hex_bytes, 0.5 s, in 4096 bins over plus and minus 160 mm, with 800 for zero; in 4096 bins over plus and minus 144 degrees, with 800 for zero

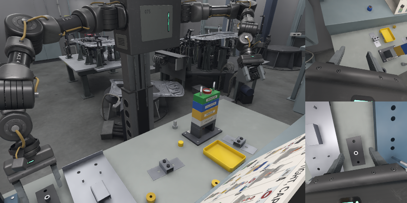R -326 461 357, 17 97 -20, -76 0 -64, 76. L 498 310 854, 9 70 -71, -99 0 -13, 66. Base. Camera 528, -1 45 89, 100 2 0

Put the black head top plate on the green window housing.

7A07E59DC7FE7FF80A4F9800800800800800800667800800800
